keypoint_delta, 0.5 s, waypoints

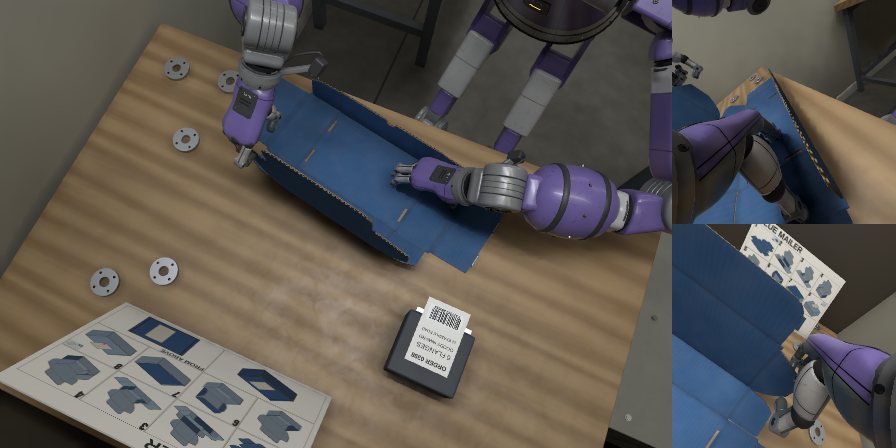R -134 832 398, 4 100 6, -52 7 -85, 27, tips 16 18 107, 16 76 107, 6 44 75, -10 40 66. L 171 977 371, -3 100 2, 84 3 -54, 96, tips 15 12 122, 21 -104 125, 4 -107 125, -13 -107 122. Base. Camera 1792, -1 96 29, 100 1 0

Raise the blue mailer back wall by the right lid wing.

R516492530488503490502499493t500500500i500498499m500500499r500500500 L499513500499499504506500499t498495501i500499500m499498501r500501500 B500500500
